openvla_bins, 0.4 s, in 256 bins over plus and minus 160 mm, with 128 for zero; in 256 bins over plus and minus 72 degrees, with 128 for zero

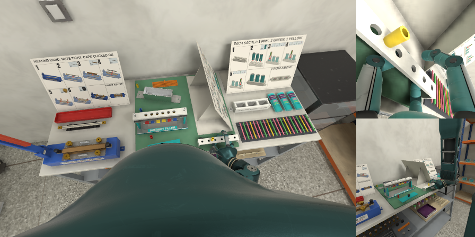R 230 89 843, -1 -72 69, 87 -35 -36, 26, tips 0 -21 152, 18 11 153, -18 11 153. Base. Head -7 62. Camera 823, 0 -47 -88

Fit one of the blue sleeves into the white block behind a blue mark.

136 133 125 128 128 128 45 128 128 128 128 128 128 128 128 128 128 128 128 128 128
